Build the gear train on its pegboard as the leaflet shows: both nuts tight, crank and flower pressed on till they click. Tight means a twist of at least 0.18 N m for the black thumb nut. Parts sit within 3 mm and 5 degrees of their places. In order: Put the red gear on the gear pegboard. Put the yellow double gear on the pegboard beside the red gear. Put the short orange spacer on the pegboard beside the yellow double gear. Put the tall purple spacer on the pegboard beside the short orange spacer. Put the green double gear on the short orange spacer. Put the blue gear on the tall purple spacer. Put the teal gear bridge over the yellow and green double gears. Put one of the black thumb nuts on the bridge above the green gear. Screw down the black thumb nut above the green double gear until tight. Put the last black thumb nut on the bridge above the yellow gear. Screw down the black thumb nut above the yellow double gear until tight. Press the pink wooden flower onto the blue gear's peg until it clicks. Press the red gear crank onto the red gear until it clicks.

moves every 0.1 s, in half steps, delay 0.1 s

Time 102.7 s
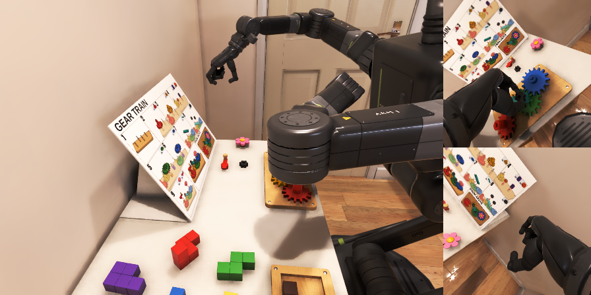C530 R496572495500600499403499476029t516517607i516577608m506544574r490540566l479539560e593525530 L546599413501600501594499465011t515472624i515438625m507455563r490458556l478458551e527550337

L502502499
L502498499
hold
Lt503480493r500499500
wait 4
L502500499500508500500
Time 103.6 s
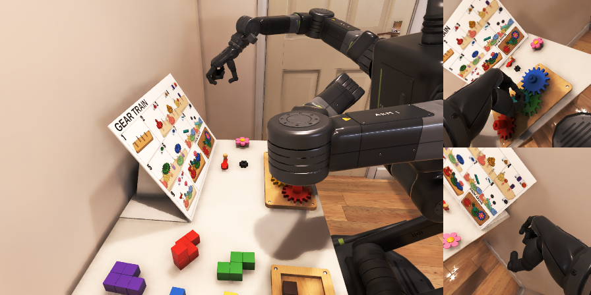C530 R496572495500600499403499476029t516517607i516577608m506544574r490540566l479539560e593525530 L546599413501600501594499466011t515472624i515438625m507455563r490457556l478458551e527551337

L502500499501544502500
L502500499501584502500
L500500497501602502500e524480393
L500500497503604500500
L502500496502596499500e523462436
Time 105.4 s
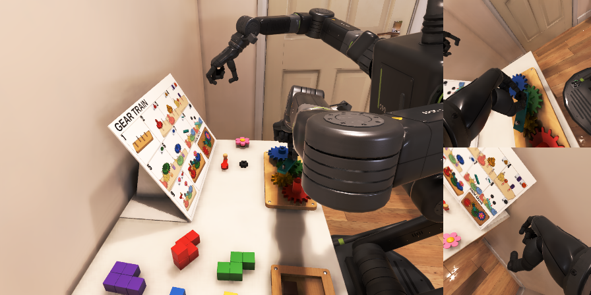C530 R496572495500600499403499476029t516517607i516577608m506544574r490540566l479539560e593525530 L546599414501600501501501400013t518473624i515435626m507455563r490457556l478458551e534540312

Lt500506500i500493500m500500502r500501501l500501501
L503500497500494500500t499510500i500489499m500499504r500503503
L503500497498468501500t498507500m500502507r500502506l500501504e497518503
L503500497497438500500t498504500m500502508l501503505
L502498499500420500500i500499500m499502507r500500503l501502506
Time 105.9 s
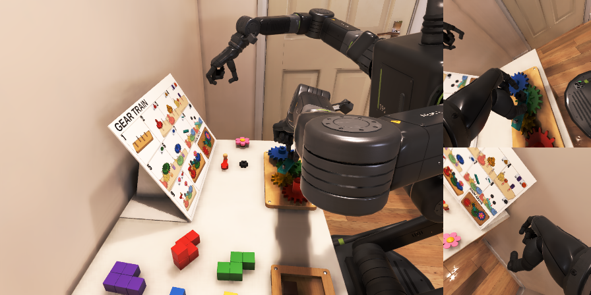C530 R496572495500600499403499476029t516517607i516577608m506544574r490540566l479539560e593525530 L546599413501600500517500402027t517482624i515425625m507456568r490460560l478459553e534541312

L502496499500408500500r500500502l500500503
L503498500500398500500t499500500r500500502l500499503
L503498500500394500500m500500501r500500502l500500502e473516609
L499498498498406501500t500496500i500503500r500500503
L484502490497446503500t500497500
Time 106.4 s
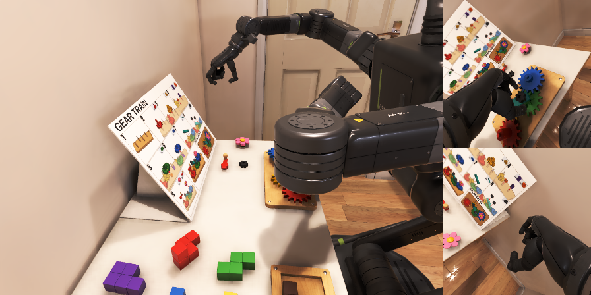C530 R496572496500600499403499476029t516517607i516577608m506544574r490540566l479539560e593525530 L545599413502600502587499451027t515482624i515424625m506457574r490460564l478461559e528547328

L475506484497482503500t500500501i500499500
L472506487t500501500i500501500
L472502497498500501500t500490499i501507499m500500499r500500499
L475500510t501480496i502516497m500500497r500500497l501500497
L479498519t502475495i502519496
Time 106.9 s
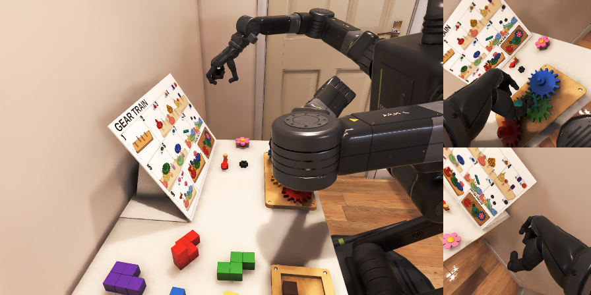C530 R496572495500600499403499476029t516517607i516577608m506544574r490540566l479539560e593525530 L539600411500600500594500465025t513483625i516430625m506457573r490460565l478461559e528549331

L490498526t504478495i501515496m500500497r500500497l501499497
L503498529t502508502i498489502m500500502r500500502l500500502
L513498523i498484504r500500502l500500502e497494531
L520498515
L526498507t500510502m500500502r500500502l500500502
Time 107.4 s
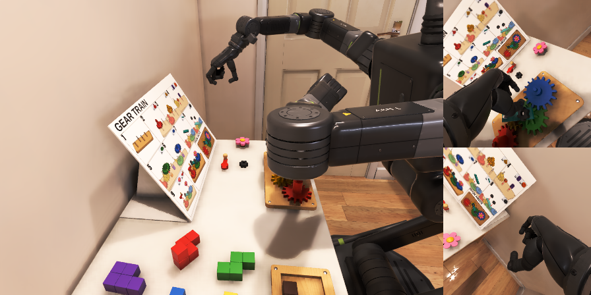C530 R496572496500600499403499476029t516517607i516577608m506544574r490540566l479539560e593525530 L537600418500600500594500465011t515470623i516431625m506457573r490460565l479461558e527548337

L529500497t500510501
L528500487t499511502l500500501
L524500478t497513502
L515502470t495513502
L505502468t493509500
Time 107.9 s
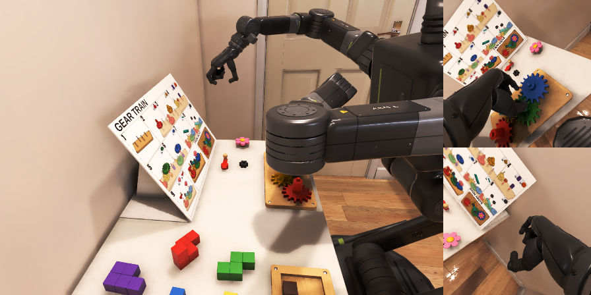C530 R496572496500600499403499476029t516517607i516577608m506544574r490540566l479539560e593525530 L543600417500600501594500465021t520478625i515428625m506457574r490460566l479461560e527548340

L493500469
L484498477t494500499
L477498488t499495500
L475496497t502494500
L478496508t503492500
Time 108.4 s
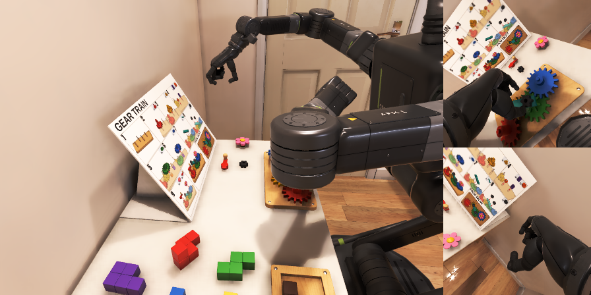C530 R496572495500600499403499476029t516517607i516577608m506544574r490540566l479539560e593525530 L540600411500600500594500465026t512484625i515428625m506457574r490460566l479461560e528549332

L484496515t504493500
L490498523t505492499
L501498527t507492499e497494531
L514500527t508495500
L524500520t508500501
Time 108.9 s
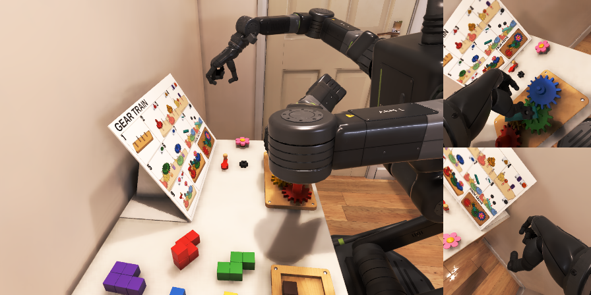C530 R496572495500600499403499476029t516517607i516577608m506544574r490540566l479539560e593525530 L536600416500600500594500465015t513472623i515428625m506457574r490460566l479461560e528548335

L530500509t506504501
L533500499t504506501
L530500489t501508501
L521500481t498507501
L511500476t496506501
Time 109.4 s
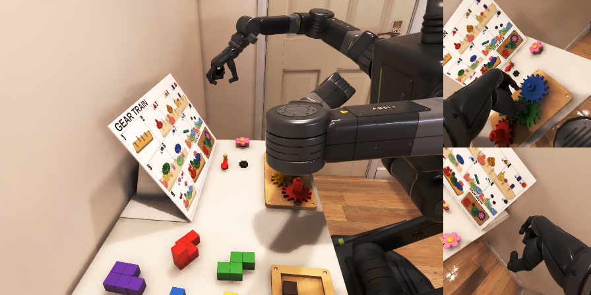C530 R496572496500600499403499476029t516517607i516577608m506544574r490540566l479539560e593525530 L543600417500600501594500465016t521474624i515428625m506457574r490460566l479461560e527548340

L504500473t495507501
L493500472t493505500
L487500474t492502500
L489498483t492498499
Lt493495499
